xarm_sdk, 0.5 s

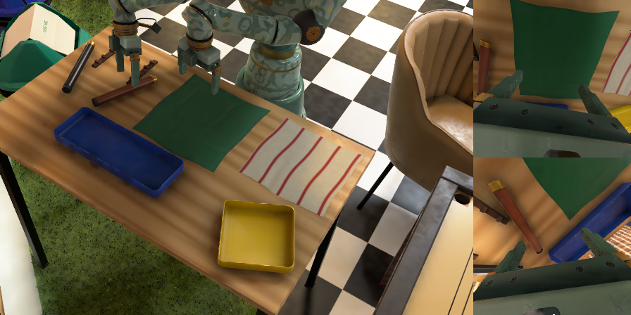R 476 -203 115, 27 20 -94, 41 86 30, 110. L 395 -14 145, 0 0 -100, 10 99 0, 110. Base. Camera 1307 656 1127, -57 -33 -75, -57 82 7
right.set_servo_cartesian([476.4, -202.6, 114.8, 162.6, 8.9, 152.1])
right.set_gripper_position(850)
left.set_servo_cartesian([395.0, -13.7, 144.7, 180.0, 0.1, 174.0])
left.set_gripper_position(850)
base.move(0.0, 0.0, 0.0)

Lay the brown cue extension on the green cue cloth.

right.set_servo_cartesian([457.5, -231.7, 126.1, 175.6, 2.8, 158.7])
left.set_servo_cartesian([395.0, -13.7, 144.9, 180.1, 0.2, 174.0])
